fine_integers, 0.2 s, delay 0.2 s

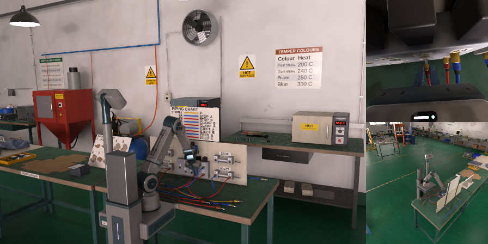R 630 -30 881, 42 -1 -91, -3 -100 0, 14. Base. Camera -1316 -1062 1625, 85 50 -16, 50 -87 -3
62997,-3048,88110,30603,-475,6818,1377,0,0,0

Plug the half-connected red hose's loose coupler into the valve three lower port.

64107,-3091,88107,30543,-534,6995,0,-4,0,0
